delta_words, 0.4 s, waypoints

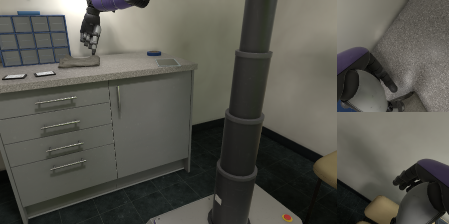R 844 -97 1244, 0 100 0, 89 0 46, 168, tips 26 -18 216, 37 182 218, 7 183 219, -22 184 213, -49 181 180. L -523 250 1710, 1 80 -61, 36 -57 -74, 13, tips 26 -53 218, 27 -109 219, 11 -77 130, -17 -70 115, -38 -68 104. Camera 1231, 0 39 92, 100 0 0

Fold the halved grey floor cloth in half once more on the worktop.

R near 1 L right 16 up 39 near 31 tipaway 7 tipright 1 open 1t500500501i500499500m499501500r500500500l500500500
